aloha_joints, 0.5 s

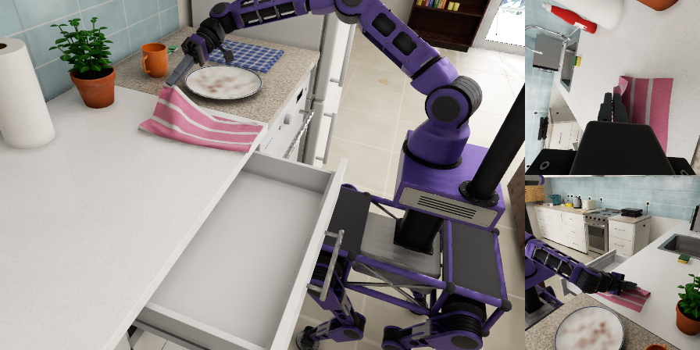R joints 20 57 38 60 32 55 -17, 722 176 1015, 24 83 -50, 12 -54 -83, 2. Torso joints 66. Camera 191 965 1462, 24 -74 -63, -93 -35 6
[0.353, 1.000, 0.663, 1.052, 0.561, 0.965, -0.302, 0.02, 0.066]

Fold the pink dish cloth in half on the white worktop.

[0.271, 1.065, 0.554, 0.934, 0.450, 0.970, -0.284, 0.00, 0.066]
